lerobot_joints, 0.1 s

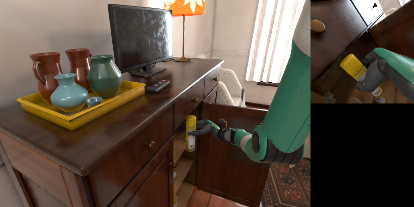R joints 70 9 56 92 -44 -32, 477 -457 756, 90 25 -35, 27 -96 0, 50, tips 22 21 153, 29 91 155, 5 92 155. Camera 179 407 1312, 49 -78 -39, -86 -51 -4
{"j1.pos": 69.9, "j2.pos": 9.3, "j3.pos": 55.7, "j4.pos": 91.7, "j5.pos": -44.3, "j6.pos": -31.8, "grip.pos": 42, "thumb_x.pos": 22.4, "thumb_y.pos": 21.0, "thumb_z.pos": 153.1, "index_x.pos": 29.4, "index_y.pos": 91.1, "index_z.pos": 154.6, "middle_x.pos": 5.1, "middle_y.pos": 91.8, "middle_z.pos": 154.7}

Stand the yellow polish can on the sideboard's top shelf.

{"j1.pos": 64.8, "j2.pos": 12.6, "j3.pos": 50.6, "j4.pos": 96.3, "j5.pos": -39.6, "j6.pos": -35.0, "grip.pos": 30, "thumb_x.pos": 25.2, "thumb_y.pos": 47.2, "thumb_z.pos": 148.0, "index_x.pos": 29.9, "index_y.pos": 74.0, "index_z.pos": 150.5, "middle_x.pos": 5.7, "middle_y.pos": 82.1, "middle_z.pos": 152.2}
